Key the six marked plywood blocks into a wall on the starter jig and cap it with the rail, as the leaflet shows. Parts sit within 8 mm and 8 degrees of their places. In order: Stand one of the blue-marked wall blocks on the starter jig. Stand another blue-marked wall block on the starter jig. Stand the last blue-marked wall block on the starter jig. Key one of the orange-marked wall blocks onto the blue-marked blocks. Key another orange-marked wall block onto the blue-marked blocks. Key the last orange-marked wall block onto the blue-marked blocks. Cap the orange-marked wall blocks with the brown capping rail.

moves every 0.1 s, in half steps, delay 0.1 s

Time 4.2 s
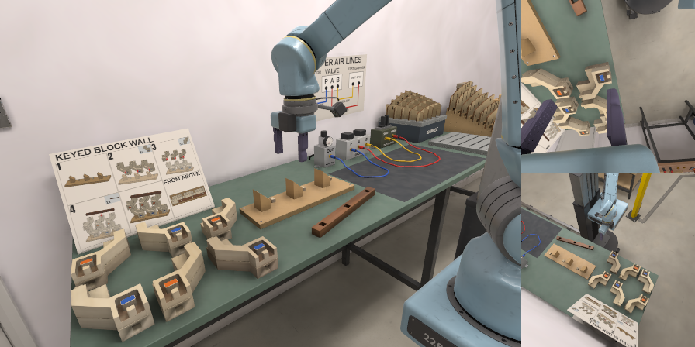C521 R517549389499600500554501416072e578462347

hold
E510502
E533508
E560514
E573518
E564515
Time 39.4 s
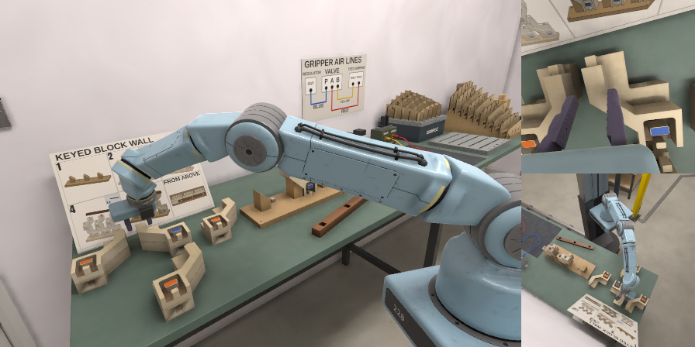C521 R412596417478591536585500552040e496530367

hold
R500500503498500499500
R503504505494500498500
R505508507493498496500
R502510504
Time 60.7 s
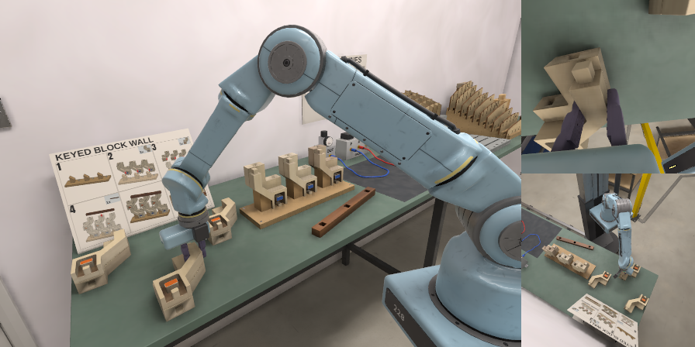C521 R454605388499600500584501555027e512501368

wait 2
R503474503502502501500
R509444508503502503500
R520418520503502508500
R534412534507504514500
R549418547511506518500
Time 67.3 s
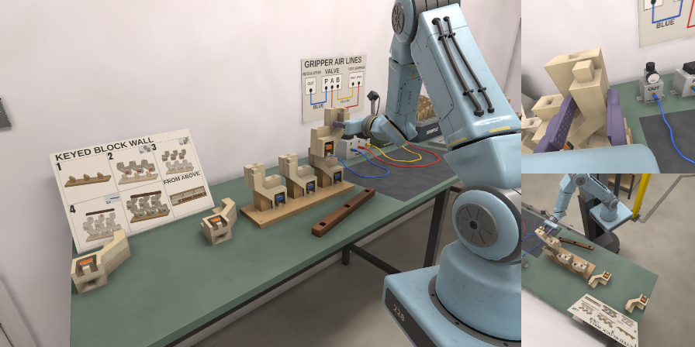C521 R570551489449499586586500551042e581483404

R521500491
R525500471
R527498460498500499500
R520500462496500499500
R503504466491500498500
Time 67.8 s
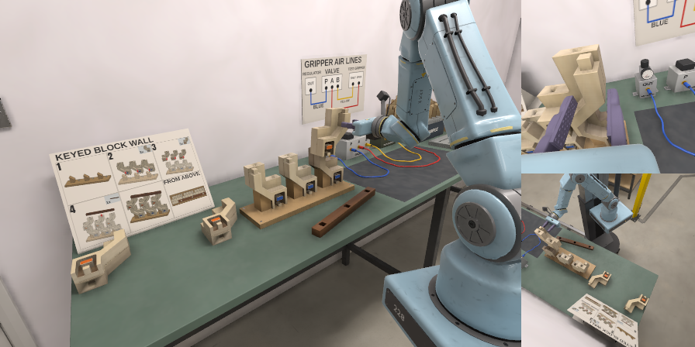C521 R576551483449500586586500551042e584481402

R485514466483500496500
R463524463475498492508
R443534459468496488500
R431538454465496489500
R422540449465498489500
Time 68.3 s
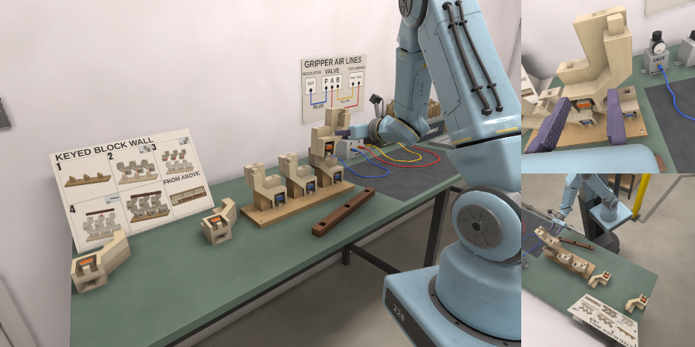C521 R567557473448521583585505552050e579476394

R415540446465496489500
R411536445468496488500e471482457
R412532446469496490500
R411532445471496491500
R409530446474496491500
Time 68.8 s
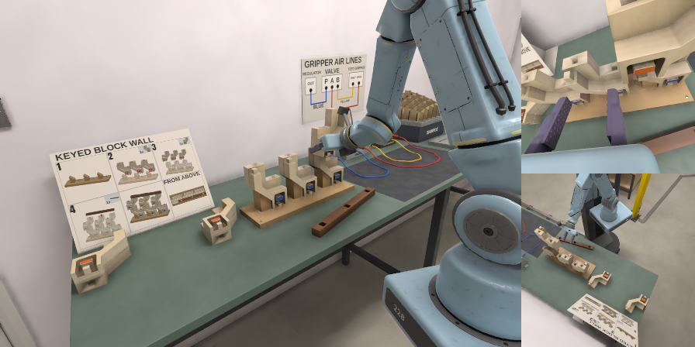C521 R543567459449549570584513552050e570471383

R408526448477496491500
R409524449478496492500
R409524449479498490500
R405524451479498490500
R406522454481498492500
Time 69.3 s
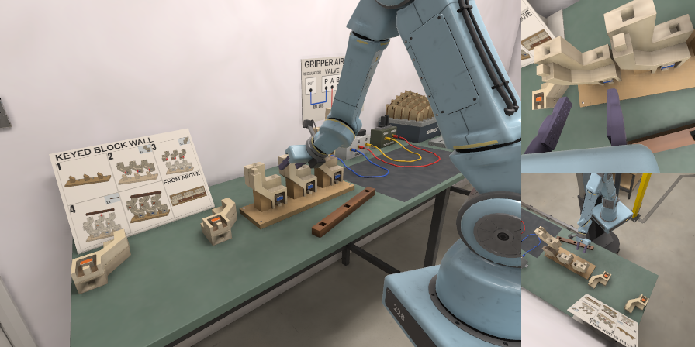C521 R518574445452567557584517551050e559471375

R406520456482500490500
R403522459483502489500
R402522467483504489500
R403524478483506486500
R407528489486510483500
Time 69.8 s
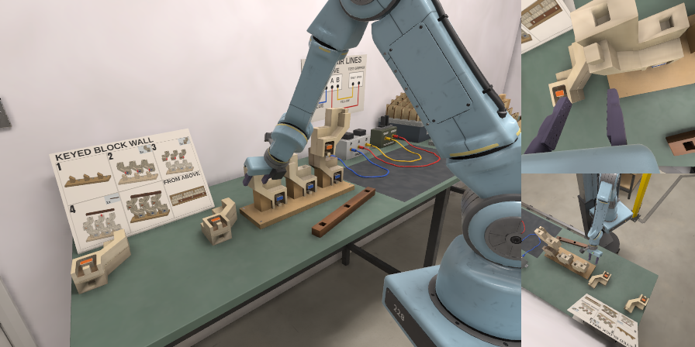C521 R491580435460580545587517547050e546475371

R417532505487512481500
R432536524490516481500e430556517
R455540546491518479500e434562522
R468544549493516481500e443562530
R488546545496514486500e458552530
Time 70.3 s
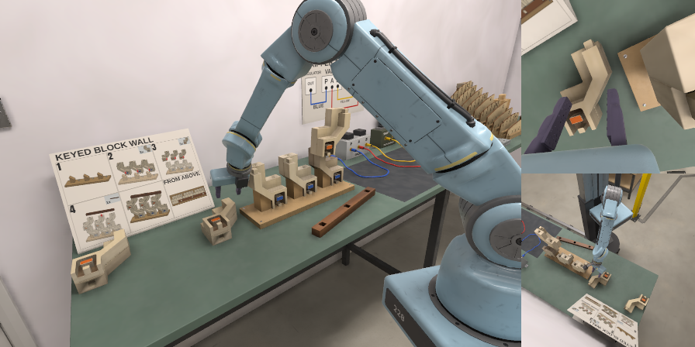C521 R473590441482590540594505533050e528489376

R499538528499508492500
R501520514500504497500
hold
hold
hold
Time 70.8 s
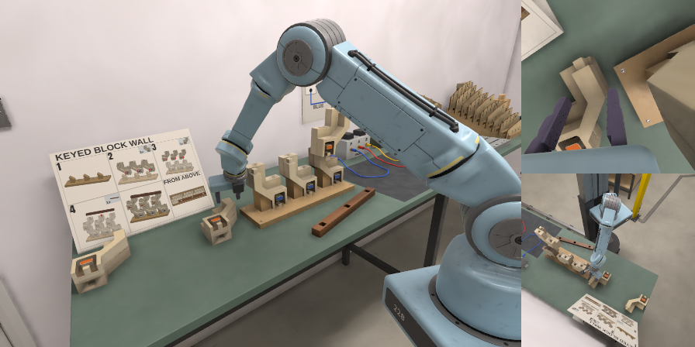C521 R472596446489591539596500527050e522497381

R500502500500498500497
R499506502
R497510503500496500500
R497510503500494500500
R497510503500494500500
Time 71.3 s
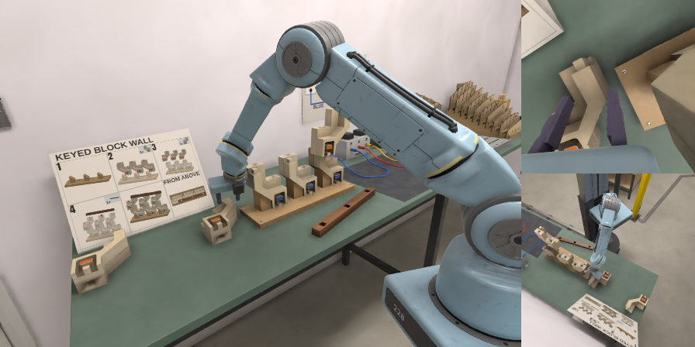C521 R472597447488591539595500530047e521498382

R497512503502496501500
R498512506
R499510504
R499508504
R499510504
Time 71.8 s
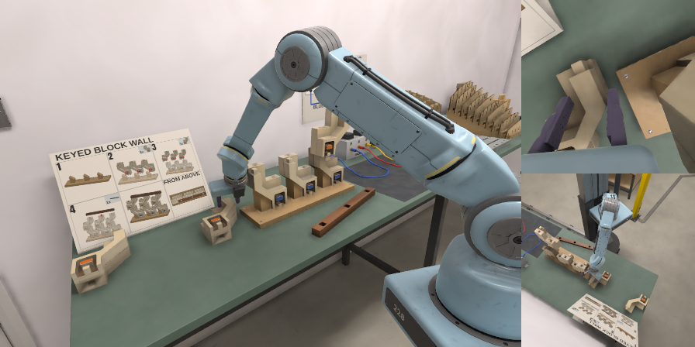C521 R471600448486591539595501532047e521500383

R498510506
R499510504
R499510504
R497510503498500499497
R493510502
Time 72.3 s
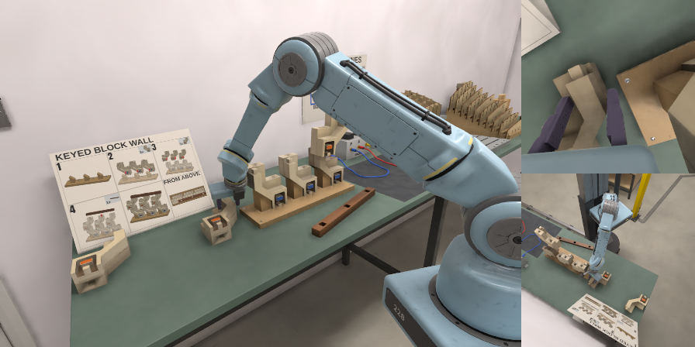C521 R471603449486591539595500532047e520502385

R492508501
R493506499
hold
hold
R500500500500500500460
R500500500500500500460
